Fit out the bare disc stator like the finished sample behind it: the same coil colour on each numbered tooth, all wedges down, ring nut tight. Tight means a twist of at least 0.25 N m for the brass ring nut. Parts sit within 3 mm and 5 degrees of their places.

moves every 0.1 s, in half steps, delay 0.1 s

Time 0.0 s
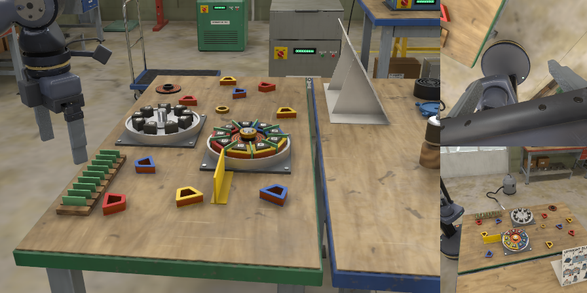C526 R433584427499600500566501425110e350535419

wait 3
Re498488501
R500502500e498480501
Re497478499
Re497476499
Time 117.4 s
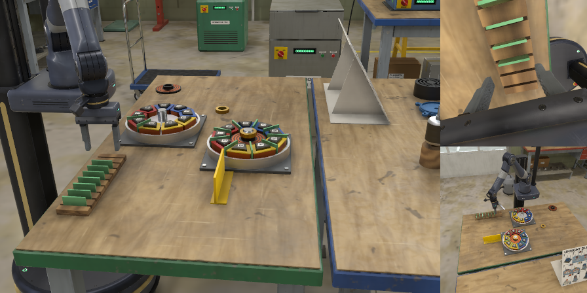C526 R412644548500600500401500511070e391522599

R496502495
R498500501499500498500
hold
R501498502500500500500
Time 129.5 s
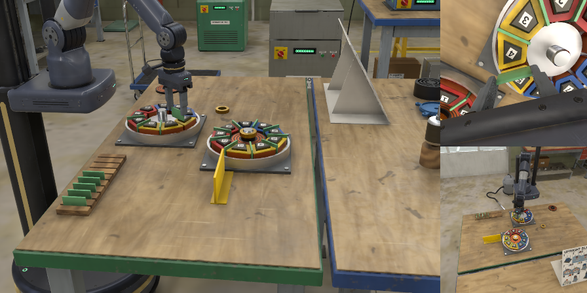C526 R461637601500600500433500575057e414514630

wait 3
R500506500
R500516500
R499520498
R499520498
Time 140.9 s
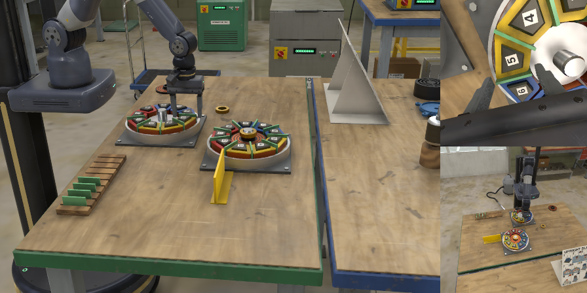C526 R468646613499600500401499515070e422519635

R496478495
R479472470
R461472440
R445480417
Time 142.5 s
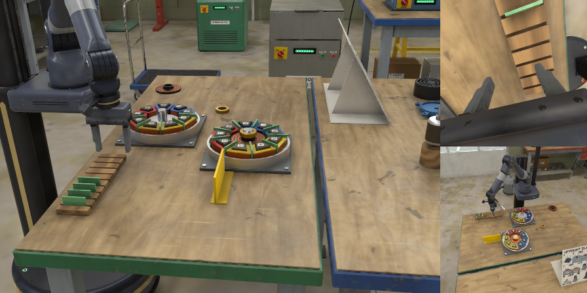C526 R418642537500600501401500514070e394527596

R445512419
R458508439
R473504461
R488502481
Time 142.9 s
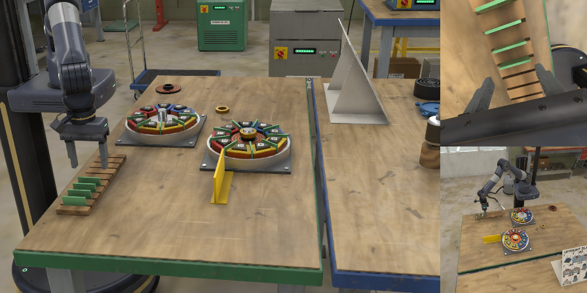C526 R409644523500600500401500514070e389534588

hold
hold
hold
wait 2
R502498504
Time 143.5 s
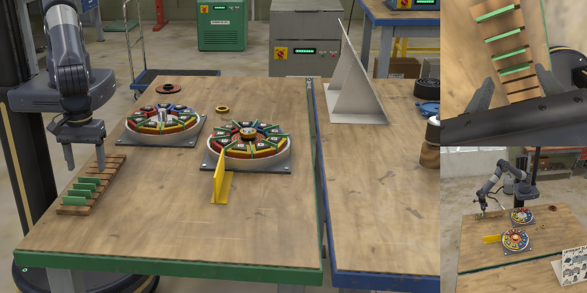C526 R408644522500600500401500515070e389535587

hold
hold
hold
R499512503
R497526503500498500500
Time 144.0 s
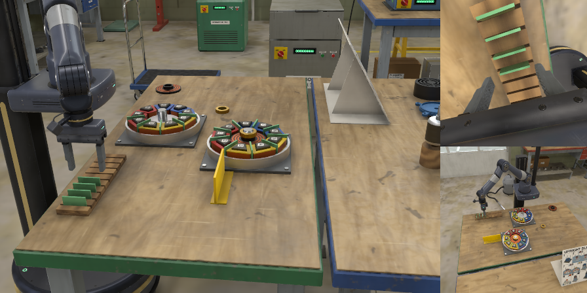C526 R409645523500600500401500515070e389535587

R497532503
R498532501
R501522502
R501512502
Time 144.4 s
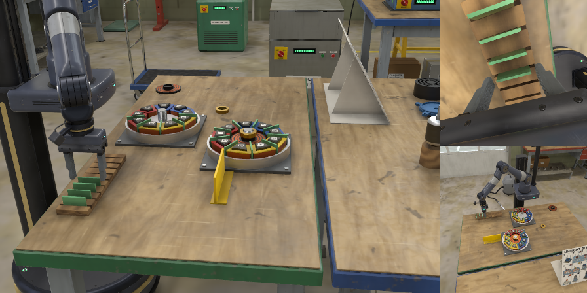C526 R408652523500600500401500514070e390539585

hold
R498502501
R498500501500500500479
hold
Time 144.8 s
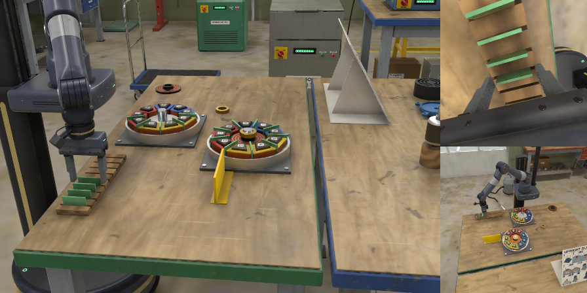C526 R408653523500600500401500514070e390539585

hold
hold
R501500502
hold
hold
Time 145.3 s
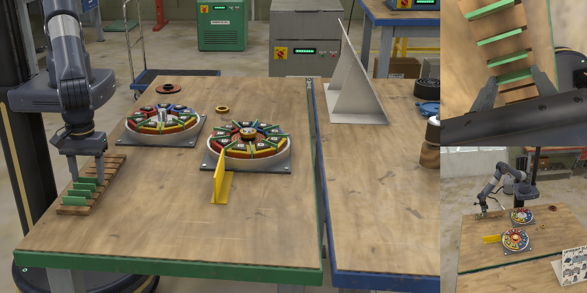C526 R408653523500600500401500514057e390539585

hold
R499490503
R499480503
R500464500
R502454506
R512448525500496500500
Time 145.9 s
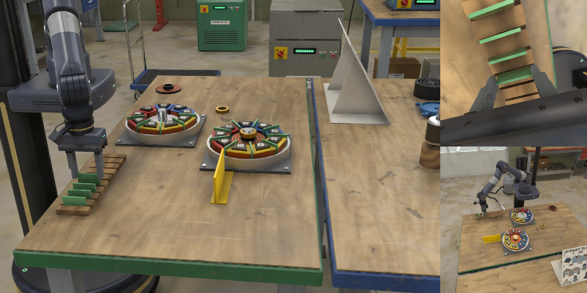C526 R408647523500600500401500514057e389535587

R525450550500490500500
R544462581500484500500
R555478603500482500500
R559484614500480500500
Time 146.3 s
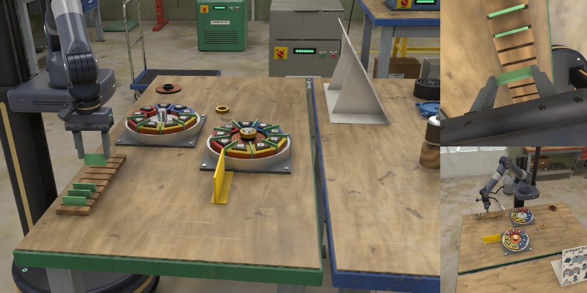C526 R415639536500600500400500505057e393524598

R559484614500478500500
R560486616502478499500
R559486614502478499500
R559486614502478499500
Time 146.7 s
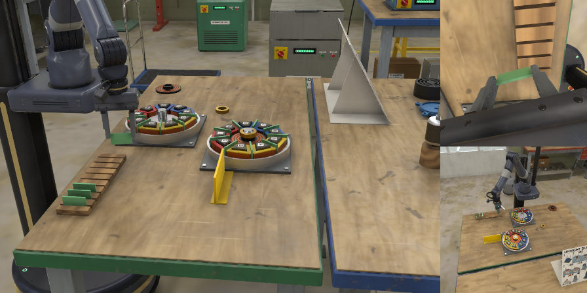C526 R429636561500600499401500489057e398515613

R560486610502480499500
R560486611502480499500
R561486613500478500500
R560488610500478500500
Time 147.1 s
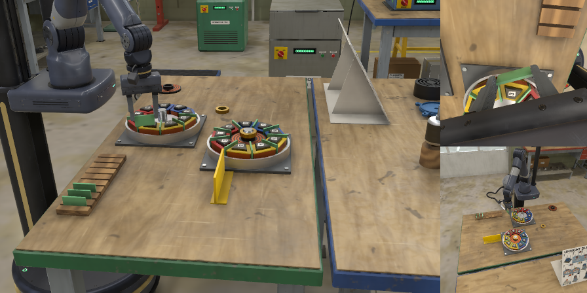C526 R442633585500600499404500473057e403510626

R560490611502478499500
R559494612502480499500
R560500611502480499500
R553514599502480499500
